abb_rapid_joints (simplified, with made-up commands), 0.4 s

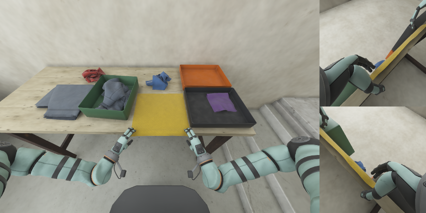R joints 55 56 -110 125 -28 -106 153, 402 -143 793, 75 23 -62, 60 17 78, 51, tips 13 9 105, 18 75 106, 4 71 105. L joints 52 62 -105 123 -44 -87 150, 405 143 792, 71 -34 -62, -56 26 -79, 50, tips 13 -8 104, 18 -70 105, 4 -70 105. Torso joints 200. Base. Head 0 40. Camera 168 0 1319, 64 0 -77, 0 -100 0
T_ROB_R: MoveAbsJ [55.3,56.3,-109.9,125.1,-28.3,-106.0,153.2], v10, fine, tool0;
T_ROB_R: g_MoveTo 51.1;
T_ROB_R: Set_thumb [13.0,9.0,104.7];
T_ROB_R: Set_index [17.7,74.7,105.6];
T_ROB_R: Set_middle [3.8,70.7,105.3];
T_ROB_L: MoveAbsJ [52.3,61.9,-105.5,123.2,-43.9,-87.4,150.2], v10, fine, tool0;
T_ROB_L: g_MoveTo 49.6;
T_ROB_L: Set_thumb [12.9,-7.9,104.4];
T_ROB_L: Set_index [17.7,-70.5,105.3];
T_ROB_L: Set_middle [3.6,-69.6,105.5];
Set_torso [200.4];
Set_base [0.0,0.0,0.0];
Set_head [0.0,40.0];

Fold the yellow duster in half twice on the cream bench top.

T_ROB_R: MoveAbsJ [59.3,59.2,-113.6,123.2,-36.8,-98.9,156.3], v40, fine, tool0;
T_ROB_R: g_MoveTo 44.7;
T_ROB_R: Set_thumb [13.1,11.1,104.7];
T_ROB_R: Set_index [17.7,70.5,105.5];
T_ROB_R: Set_middle [3.9,67.3,104.8];
T_ROB_L: MoveAbsJ [52.5,61.1,-104.4,122.7,-44.2,-87.8,150.2], v30, fine, tool0;
T_ROB_L: g_MoveTo 42.9;
T_ROB_L: Set_thumb [12.9,-13.0,104.4];
T_ROB_L: Set_index [17.7,-66.8,105.3];
T_ROB_L: Set_middle [3.6,-67.9,104.6];
